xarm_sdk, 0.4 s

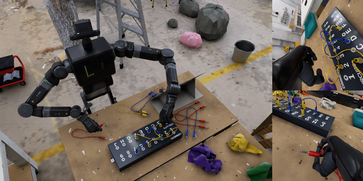R 304 -126 59, -5 43 -90, 99 12 0, 3, tips 17 33 106, 21 58 108, 7 45 63, -10 43 56, -22 41 51. L 577 268 220, 41 10 -91, -25 97 0, 17, tips 17 -24 107, 17 -69 108, 6 -43 74, -10 -41 66, -22 -39 59. Base. Camera 1092 -207 1365, -57 28 -77, 47 88 -3
right.set_servo_cartesian([304.0, -126.0, 58.6, -179.9, -25.4, 96.6])
right.set_gripper_position(24)
right.move_thumb(17.2, 33.4, 106.3)
right.move_index(21.0, 57.7, 108.1)
right.move_middle(6.6, 44.5, 62.9)
right.move_ring(-10.1, 42.8, 55.8)
right.move_little(-21.8, 41.5, 51.1)
left.set_servo_cartesian([576.6, 267.7, 219.8, -179.9, 24.9, -165.4])
left.set_gripper_position(151)
left.move_thumb(17.1, -24.3, 106.5)
left.move_index(17.0, -69.2, 107.6)
left.move_middle(6.4, -43.5, 74.1)
left.move_ring(-9.7, -40.6, 65.7)
left.move_little(-21.7, -39.3, 59.1)
base.move(0.0, 0.0, 0.0)

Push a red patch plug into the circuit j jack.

right.set_servo_cartesian([309.7, -125.5, 81.5, -180.0, -21.6, 114.6])
right.set_gripper_position(0)
right.move_thumb(19.3, 46.4, 99.2)
right.move_index(21.3, 43.6, 99.8)
right.move_middle(6.6, 45.5, 61.9)
right.move_ring(-10.6, 42.3, 55.8)
right.move_little(-21.4, 41.5, 51.2)
left.set_servo_cartesian([576.7, 267.7, 219.8, -179.9, 24.9, -165.5])
left.move_thumb(17.0, -23.8, 106.5)
left.move_index(17.5, -69.5, 107.4)
left.move_middle(6.5, -43.1, 74.5)
left.move_ring(-9.7, -40.8, 65.3)
left.move_little(-21.5, -39.3, 59.3)
base.move(0.1, 0.0, 0.0)
